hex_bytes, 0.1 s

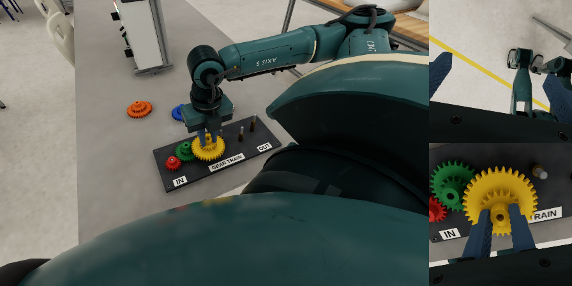R -17 398 328, 0 100 0, 91 0 42, 21. L -490 136 -97, 0 100 0, 67 0 74, 110. Base. Head -48 52. Camera 475, 0 78 62, 100 0 0

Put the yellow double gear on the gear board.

7FF802820800800800D96800800800800800800000800800800800800
